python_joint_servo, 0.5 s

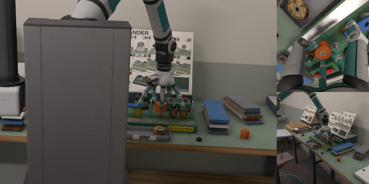R joints 39 45 102 1 32 -33, 474 -334 59, 2 0 -100, 99 -13 1, 43, tips 0 -28 145, 89 -29 145, 18 24 146, -18 24 145, -92 -30 144. Torso joints 830. Base. Camera -1178 -19 646, 94 -12 -31, -11 -99 5
arm.servo_j([0.685, 0.791, 1.785, 0.023, 0.554, -0.574])
arm.gripper.move(0.043)
arm.move_thumb(0.000, -0.028, 0.145)
arm.move_index(0.089, -0.029, 0.145)
arm.move_middle(0.018, 0.024, 0.146)
arm.move_ring(-0.018, 0.024, 0.145)
arm.move_little(-0.092, -0.030, 0.144)
torso.move(0.830)
base.move(0.000, 0.000, 0.000)

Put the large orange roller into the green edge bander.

arm.servo_j([0.686, 0.833, 1.775, 0.024, 0.515, -0.576])
arm.gripper.move(0.028)
arm.move_thumb(0.000, -0.022, 0.143)
arm.move_middle(0.013, 0.019, 0.144)
arm.move_ring(-0.014, 0.020, 0.143)
arm.move_little(-0.091, -0.029, 0.145)
